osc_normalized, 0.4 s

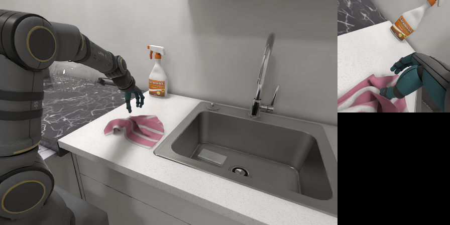R 529 65 976, 1 0 -100, 100 0 1, 46, tips 13 11 105, 17 68 106, 4 70 105. Camera -71 -386 1313, 81 40 -43, 45 -89 2

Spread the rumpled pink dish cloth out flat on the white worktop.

[0.008, 0.049, -0.254, 0.009, 0.005, 0.014, 0.17, 0.000, 0.032, 0.000, 0.000, -0.011, 0.000, 0.000, -0.011, 0.001]
